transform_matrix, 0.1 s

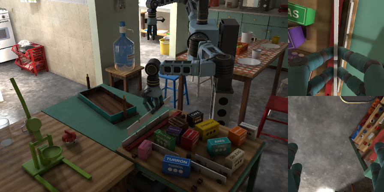R 384 -260 305, 0 0 -100, 0 100 0, 112, tips 19 -66 131, 19 66 131, -19 66 131, -19 -66 131. L 275 504 135, 0 0 -100, 91 -41 0, 0, tips 19 7 130, 19 -8 131, -19 -8 131, -19 7 131. Base. Camera 122 1623 779, 16 -88 -45, -99 -16 -2
right matrix: -1.000 0.000 -0.001 0.384 0.000 1.000 0.000 -0.260 0.001 0.000 -1.000 0.305; gripper: 0.112; thumb: 0.019 -0.066 0.131; index: 0.019 0.066 0.131; middle: -0.019 0.066 0.131; ring: -0.019 -0.066 0.131
left matrix: 0.415 0.910 0.004 0.275 0.910 -0.415 0.004 0.504 0.005 0.002 -1.000 0.135; gripper: 0.000; thumb: 0.019 0.007 0.130; index: 0.019 -0.008 0.131; middle: -0.019 -0.008 0.131; ring: -0.019 0.007 0.131
base: 0.000 0.000 0.000

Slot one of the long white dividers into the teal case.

right matrix: -1.000 0.000 -0.001 0.385 0.000 1.000 0.001 -0.260 0.001 0.001 -1.000 0.305
left matrix: 0.215 0.977 0.000 0.328 0.977 -0.215 -0.005 0.455 -0.005 0.001 -1.000 0.153; thumb: 0.019 -0.013 0.119; index: 0.019 0.023 0.111; middle: -0.019 0.023 0.110; ring: -0.019 -0.022 0.111
